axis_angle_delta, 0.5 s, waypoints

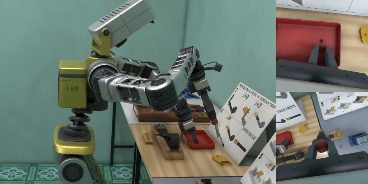R 431 -245 1096, 44 -3 -90, -8 -100 -1, 28. L 511 84 822, 47 -7 -88, -16 -99 0, 20. Base. Camera -74 -1634 1528, 16 95 -26, 99 -15 6

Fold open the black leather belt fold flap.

right position: 0.0 0.0 0.0; gripper: 1.8
left position: -0.5 0.1 3.7; rotation: 0.31 0.25 -0.92 2.7; gripper: 4.8
base: 0.0 0.0 0.0
